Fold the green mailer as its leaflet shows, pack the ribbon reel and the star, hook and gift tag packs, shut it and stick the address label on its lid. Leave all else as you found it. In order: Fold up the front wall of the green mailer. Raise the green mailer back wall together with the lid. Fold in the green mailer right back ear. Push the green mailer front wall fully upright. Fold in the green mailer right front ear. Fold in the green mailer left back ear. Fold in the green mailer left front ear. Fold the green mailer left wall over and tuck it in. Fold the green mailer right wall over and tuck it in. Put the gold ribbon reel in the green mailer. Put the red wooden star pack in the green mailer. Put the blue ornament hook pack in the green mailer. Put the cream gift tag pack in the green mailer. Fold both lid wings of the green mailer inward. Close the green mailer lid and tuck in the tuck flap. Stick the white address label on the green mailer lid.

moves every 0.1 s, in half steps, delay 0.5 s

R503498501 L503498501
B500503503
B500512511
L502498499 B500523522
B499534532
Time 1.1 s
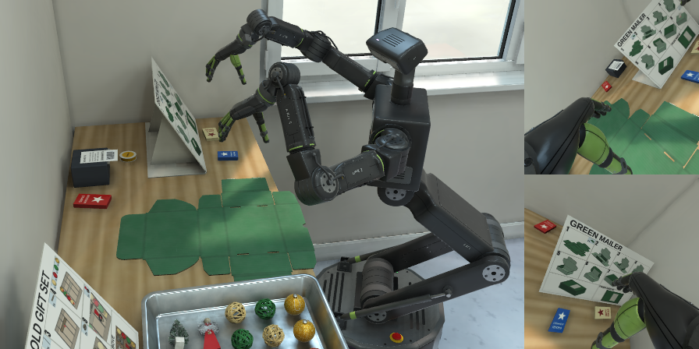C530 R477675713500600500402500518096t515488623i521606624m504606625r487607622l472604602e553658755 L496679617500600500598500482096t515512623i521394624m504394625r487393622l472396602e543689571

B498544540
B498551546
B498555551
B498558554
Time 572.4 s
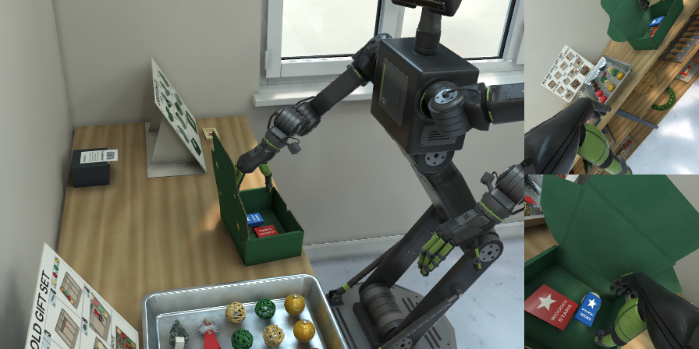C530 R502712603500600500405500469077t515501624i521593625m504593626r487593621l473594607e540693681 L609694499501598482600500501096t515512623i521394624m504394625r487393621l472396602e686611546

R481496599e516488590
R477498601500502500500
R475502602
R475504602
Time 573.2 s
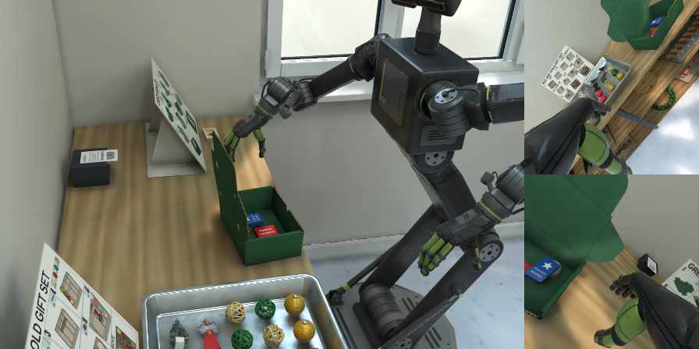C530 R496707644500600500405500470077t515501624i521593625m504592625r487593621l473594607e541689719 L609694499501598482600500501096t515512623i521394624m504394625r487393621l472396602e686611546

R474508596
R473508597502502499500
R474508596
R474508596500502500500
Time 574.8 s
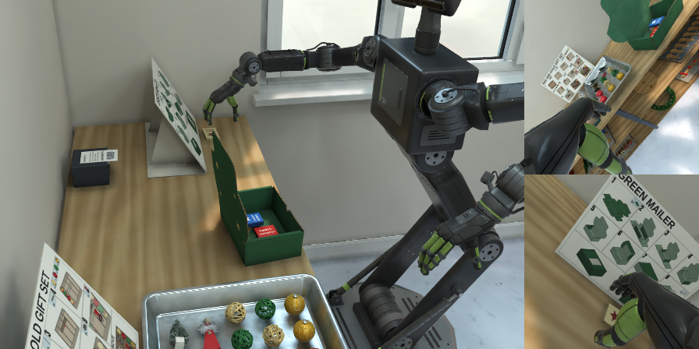C530 R471718727501600500404501473077t515501624i521593625m504592625r487593621l473594607e566670758 L610694500500598482600500501096t515512623i521394624m504394625r487393621l472396602e686611546

hold
hold
hold
hold
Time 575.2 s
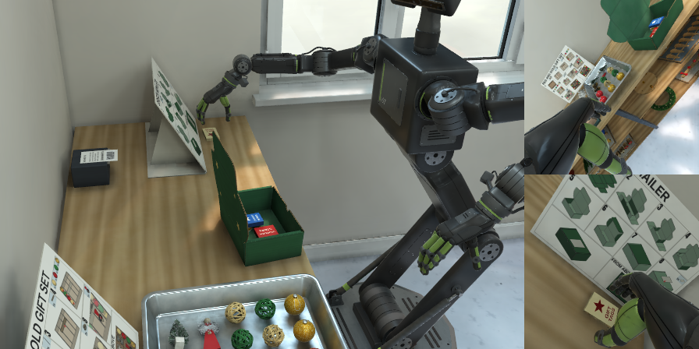C530 R465725741501600500404501473077t515501624i521593625m504592625r487593621l473594607e562673755 L609694500501598482600500501096t515512623i521394624m504394625r487393621l472396602e686611546

R496506500t500505500i500495500m500495500r500494500l500493502
R492512497
R489518496t500505500i500495500m500495500r500494500
R489522496t500501500i499500500m500500499r500496500
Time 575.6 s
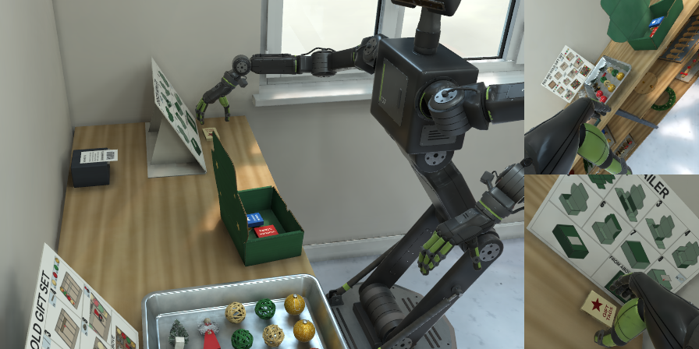C530 R464725742500600500404500473077t515501624i521593625m504592625r487593621l473594607e561674754 L609694500501598482600500501096t515512623i521394624m504394625r487393621l472396602e686611546

R490524498t500506500i500497500m500499500
R493526499498500501500t500503500i500497500m500498500
R496528500t500507500i500496500
R498526501t500501500i499500500m500499500
R498522501t500499500i500499500m500499500
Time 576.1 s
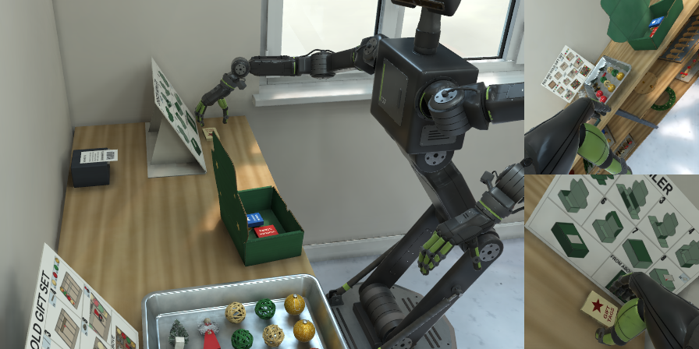C530 R463728742500600500404500473067t515506624i521588625m504588625r487588621l473588609e560675753 L609694500501598482600500501096t515512623i521394624m504394625r487393621l472396602e686611546

R497514499
R499508498
hold
hold
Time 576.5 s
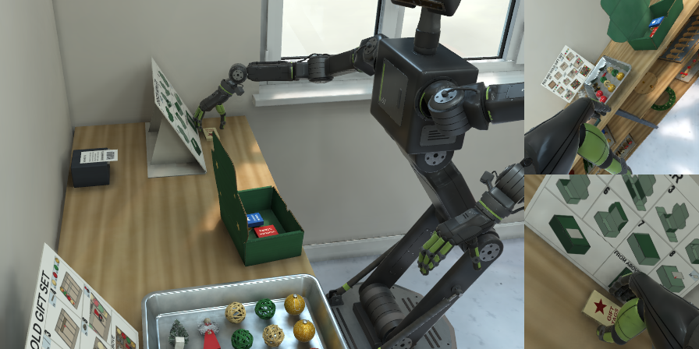C530 R461733742500600499404500473061t515510624i521585625m504586625r487585621l473587609e558678750 L609694500501598482600500501096t515512623i521394624m504394625r487393621l472396602e686611546

Rm500502500
hold
R497504499i500501500
R496508497502500499500m500503500
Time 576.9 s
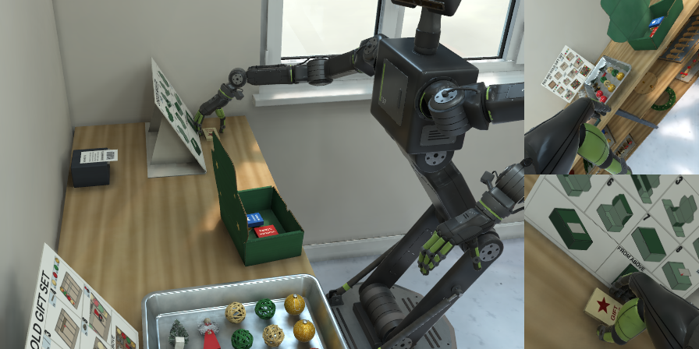C530 R461737742500600499404500473060t515509624i521584625m504583625r487585621l473587609e558679749 L610694500501598482600500501096t515512623i521394624m504394625r487393621l472396602e686611546

R496510497
R496508500501500497500
hold
R500500500500500500500
Rm500503501
